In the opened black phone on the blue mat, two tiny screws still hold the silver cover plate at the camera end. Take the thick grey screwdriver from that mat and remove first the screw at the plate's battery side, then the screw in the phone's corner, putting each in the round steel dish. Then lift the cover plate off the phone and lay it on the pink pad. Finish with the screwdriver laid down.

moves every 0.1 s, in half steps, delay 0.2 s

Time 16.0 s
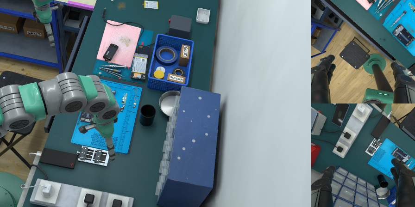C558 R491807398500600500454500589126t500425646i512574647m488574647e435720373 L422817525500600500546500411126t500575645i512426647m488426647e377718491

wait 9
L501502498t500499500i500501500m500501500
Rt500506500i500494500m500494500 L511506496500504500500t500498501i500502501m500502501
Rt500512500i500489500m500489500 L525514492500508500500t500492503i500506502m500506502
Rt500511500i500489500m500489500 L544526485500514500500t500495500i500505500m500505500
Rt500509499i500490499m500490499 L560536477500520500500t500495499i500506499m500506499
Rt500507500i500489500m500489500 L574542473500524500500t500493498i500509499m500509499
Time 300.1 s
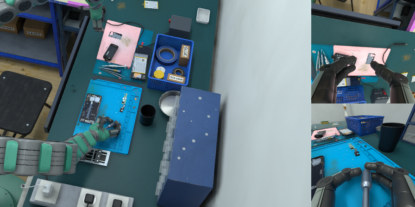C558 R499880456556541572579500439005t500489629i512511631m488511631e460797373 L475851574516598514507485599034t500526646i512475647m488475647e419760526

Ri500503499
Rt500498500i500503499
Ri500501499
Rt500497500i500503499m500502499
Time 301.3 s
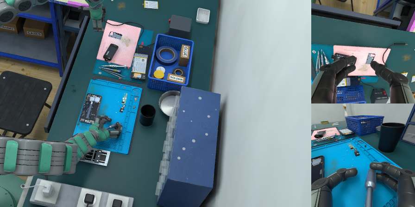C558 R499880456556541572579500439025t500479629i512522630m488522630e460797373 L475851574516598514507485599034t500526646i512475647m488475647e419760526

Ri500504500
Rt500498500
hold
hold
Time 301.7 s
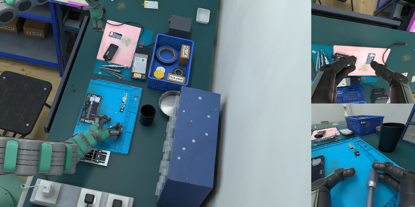C558 R499880456556541572579500439034t500475630i512527630m488526630e460797373 L475851574516598514507485599034t500526646i512475647m488475647e419760526

Ri500499500m500499500
hold
Ri500498500m500498500
Ri500498500
Rt500497500i500501500m500502500
Ri500502500m500503500
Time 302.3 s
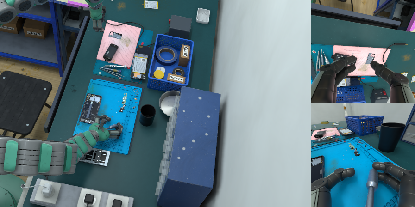C558 R499880456556541572579500439034t500475629i512526631m488525630e460797373 L475851574516598514507485599034t500526646i512475647m488475647e419760526

Rt500495500i500505500m500506500
R500498500i500505500m500505500
Rm500504500
Ri500501500m500501500
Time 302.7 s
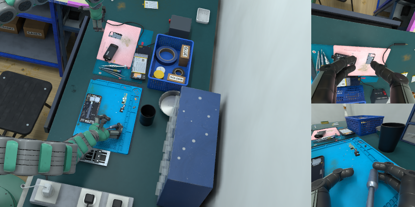C558 R499880456556541572579500439041t500471629i512529631m488529630e460797373 L475851574516598514507485599034t500526646i512475647m488475647e419760526

Rt500497501i500502501m500502501
R500498500m500501501
R500496500t500496503i500504504m500503504
R500496500t500496503
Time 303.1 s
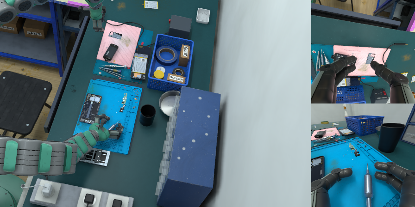C558 R499880456556541572579500439045t500469630i512531631m488532631e460797373 L475851574516598514507485599034t500526646i512475647m488475647e419760526

Rt500496505i500504506m500505506
R500498500t500497504i500503504
Rt500498503m500502503
hold
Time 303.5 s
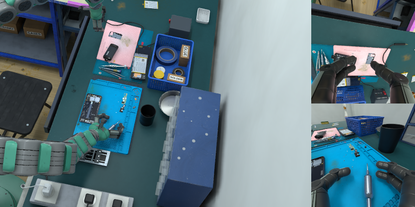C558 R499879456556541572579500439056t500463634i512537637m488537637e460796373 L475851574516598514507485599034t500526646i512475647m488475647e419760526

hold
hold
Rt500497504i500502504m500503504
hold
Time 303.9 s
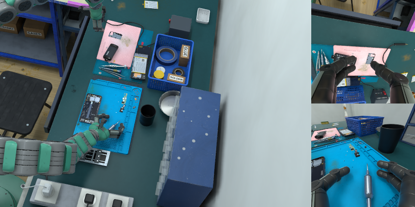C558 R499879456556541572579500439059t500462637i512538638m488538638e460796373 L475851574516598514507485599034t500526646i512475647m488475647e419760526

hold
hold
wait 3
R500484500 L503504487499500502500
R501466498 L509508471496498502500
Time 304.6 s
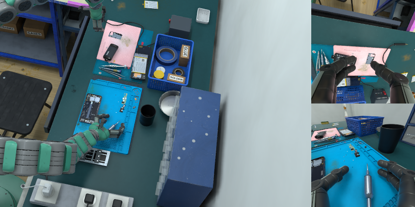C558 R499879456556541572579500439064t500459641i512540642m488541642e460796373 L475851574516598514507485599034t500526646i512475647m488475647e419760526

R501442493500502500500 L518512447493496502500
R500424484497504503500 L525516430492494504500
R498424462488510511500 L529518415491494505500
R497430441482516519500 L531520409488492505500
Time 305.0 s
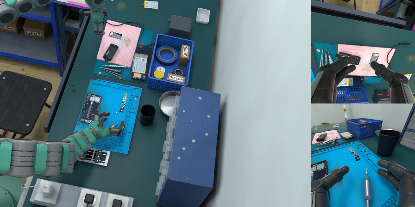C558 R500870455557541571578500438064t500459641i512540642m488541642e457786370 L478853566514598511506489599034t500526646i512475647m488475647e423760521

R494440432479518522500 L531520406488492505500
R497444435481516520500 L532522405488492505500
R498458449484512516500 L532522405488492505500
R498474467488510511500 L531522406488492505500
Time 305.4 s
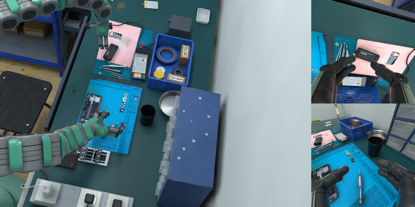C558 R499856442558556559571501429064t500459641i512540642m488541642e446761368 L484857546510599503500497600034t500526646i512475647m488475647e430762512

R500488484 L532520405488492505500
L531522406488494505500
L532524405488494505500
L529526405488492505500
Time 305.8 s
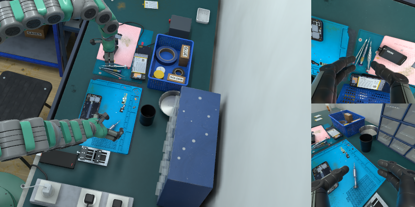C558 R498851436557563552567500425064t500459641i512540642m488541642e441754370 L491862525506600495494505600034t500526646i512475647m488475647e436765503

R500500500 L527530408489492507500
L525536414491494505500
L517544429
L510546444
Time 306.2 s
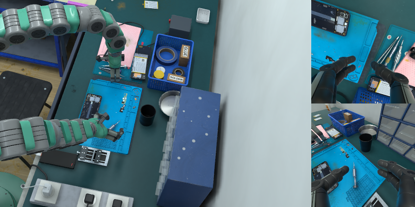C558 R498851436557564551567500425064t500459641i512540642m488541642e441754370 L497867507502599489489511599034t500526646i512475647m488475647e442769496

L505538460
L503526474
L503516487
L502512491
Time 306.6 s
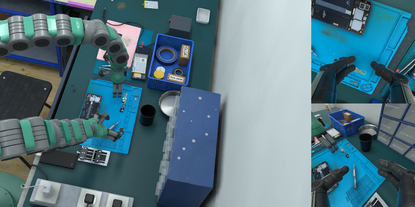C558 R498851436557564551567500425064t500459641i512540642m488541642e441754370 L499876494501599486488514598034t500526646i512475647m488475647e446775489

L502506494
hold
hold
hold
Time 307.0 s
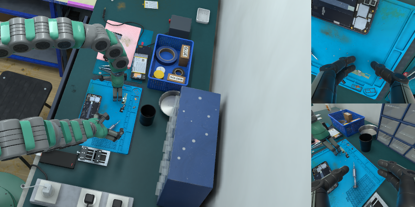C558 R498851436557564551567500425064t500459641i512540642m488541642e441754370 L500879492502599487488514598034t500526646i512475647m488475647e447776488

L497502495
L496502489
L497502487
L500502490
L502502491
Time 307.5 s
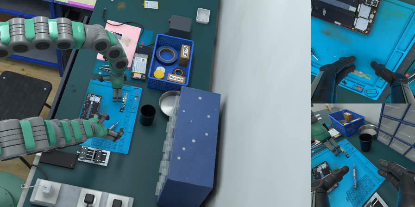C558 R498851436557564551567500425064t500459641i512540642m488541642e441754370 L499879491502599487488514598034t500526646i512475647m488475647e447776487

L502500491
L501500493
L501500493
L501500493
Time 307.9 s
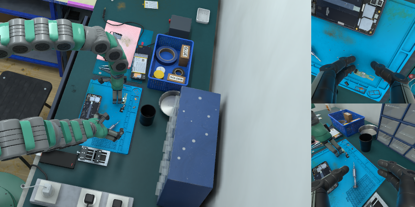C558 R498851436557564551567500425064t500459641i512540642m488541642e441754370 L500879489502599487488514598034t500526646i512475647m488475647e447776485

L502500491
L502500488
L501500486
L503500484
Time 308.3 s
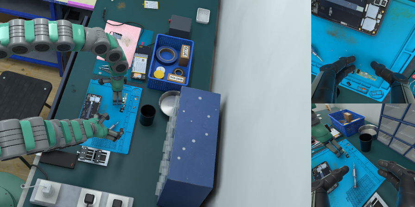C558 R498851436557564551567500425064t500459641i512540642m488541642e441754370 L500879487502599487488514598034t500526646i512475647m488475647e447776484

L504500485
L503500484
L503500484
L503500484
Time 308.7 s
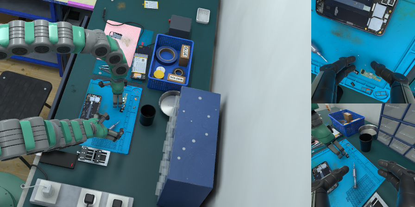C558 R498851436557564551567500425064t500459641i512540642m488541642e441754370 L501879484502599487488514598034t500526646i512475647m488475647e447776482

L503500484
L503500484
L503500484
L503500484
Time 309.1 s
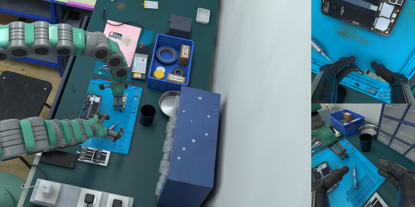C558 R498851436557564551567500425064t500459641i512540642m488541642e441754370 L501879480502599487488514598034t500526646i512475647m488475647e448776479

L503500484
L501500486
L503500487
L502500488
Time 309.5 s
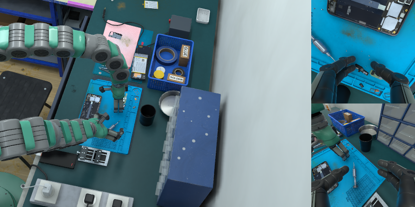C558 R498851436557564551567500425064t500459641i512540642m488541642e441754370 L502879477502599487488514598034t500526646i512475647m488475647e448776476

L501500493
hold
L499498504
L500494510
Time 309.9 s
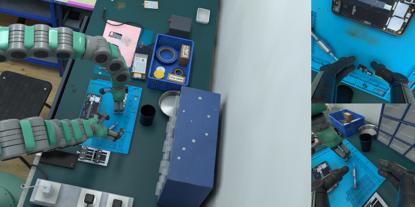C558 R498851436557564551567500425064t500459641i512540642m488541642e441754370 L502879475502599487488514598034t500526646i512475647m488475647e449776475

L499492514
hold
hold
hold
